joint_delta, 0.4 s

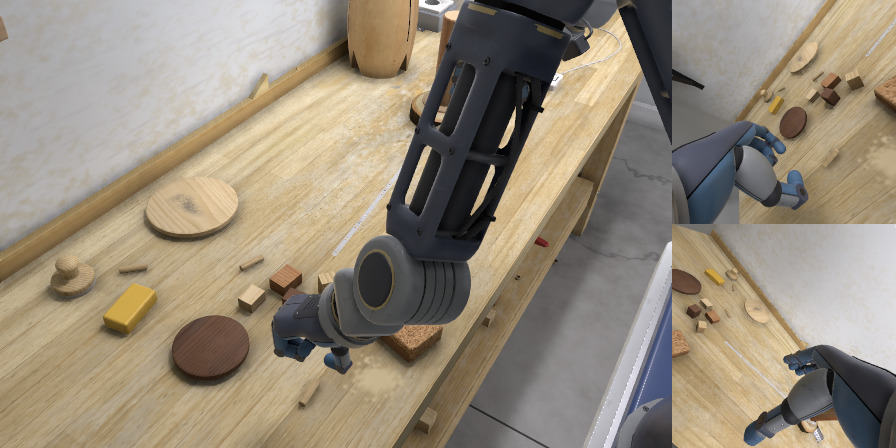R joints -22 -5 -29 142 22 6 -29, 558 -161 269, 0 0 -100, 100 0 0, 81, tips 13 -10 103, 18 89 104, 3 90 105, -11 90 102. L joints -24 36 -46 144 136 40 -137, 581 205 114, -1 0 -100, -100 -6 1, 17, tips 14 -17 91, 14 -58 92, 5 -36 63, -9 -34 56. Torso joints 626. Camera 336 538 667, 41 -63 -66, -83 -56 2

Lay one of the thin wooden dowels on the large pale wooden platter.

R500500499500500501499500 L490613539459589548514496t500499499i500503499m500500500r500500500
